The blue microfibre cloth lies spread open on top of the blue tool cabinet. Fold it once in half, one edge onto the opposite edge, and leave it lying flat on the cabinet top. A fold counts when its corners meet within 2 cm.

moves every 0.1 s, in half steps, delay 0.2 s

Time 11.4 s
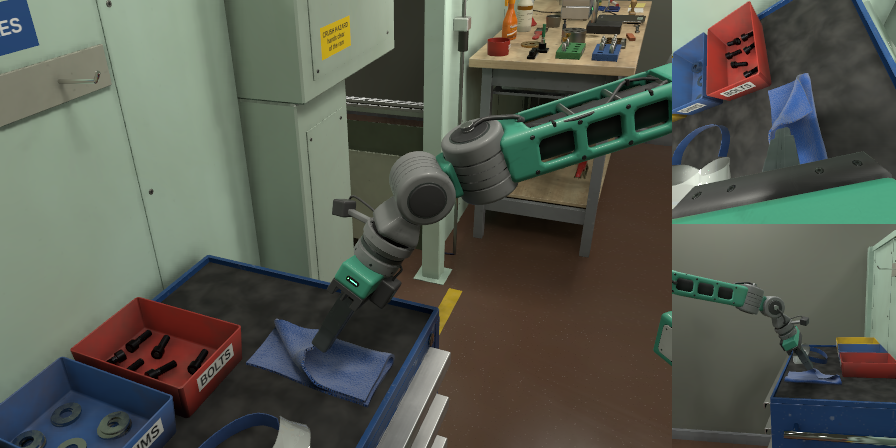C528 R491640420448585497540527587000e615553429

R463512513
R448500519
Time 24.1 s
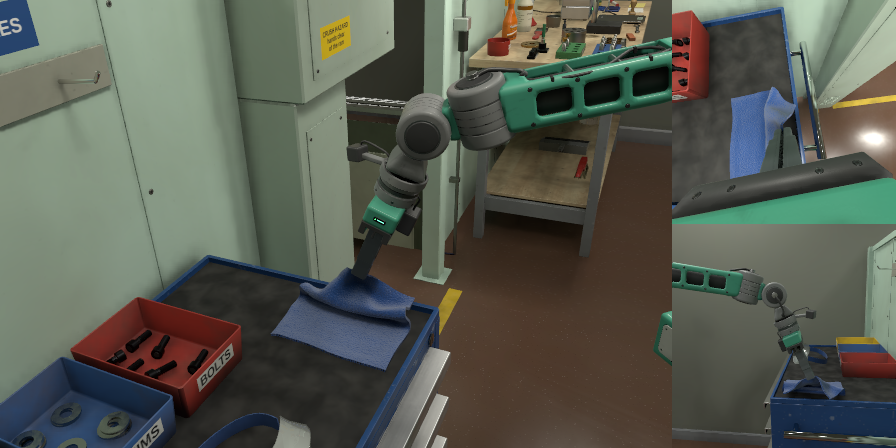C528 R509632460464592513534500594003e622547438

R520514530
R510508515
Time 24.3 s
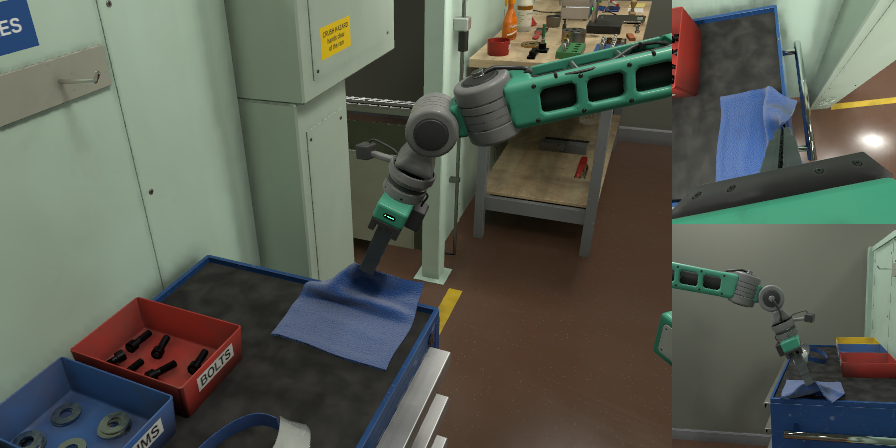C528 R511633463464592512533500595003e624546439

R504502505
hold
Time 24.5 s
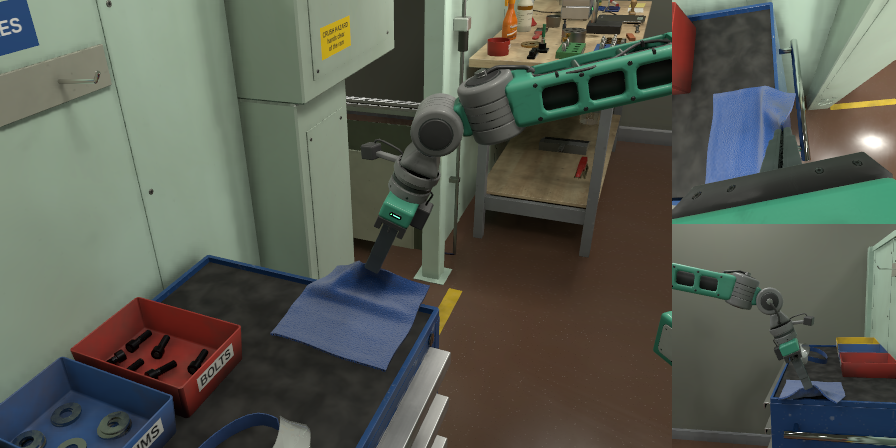C528 R513634465464593512532500595003e625546440

R500500500
hold
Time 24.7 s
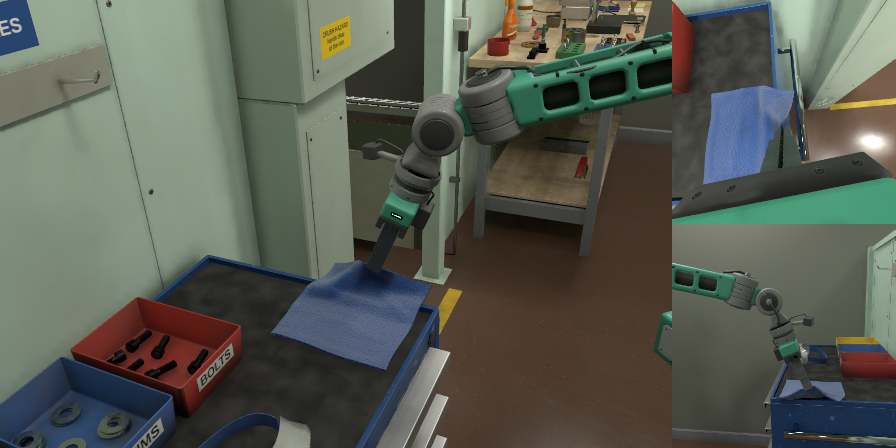C528 R513634465464593512532500595003e625546440

hold
R494502490
R486504476
